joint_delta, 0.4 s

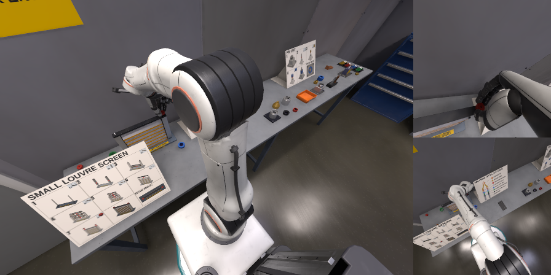R joints -6 7 111 -52 48 59, 638 -18 237, 1 1 -100, 77 -64 0, 17, tips 21 49 176, 33 85 178, 9 90 178, -14 61 79, -31 60 72. Torso joints 538. Base. Head -34 52. Camera 4 115 778, 51 -34 -79, -56 -83 0

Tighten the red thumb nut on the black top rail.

R455573407407736668485t499515495i498493498m500492497r500500500l501500500 B500500500
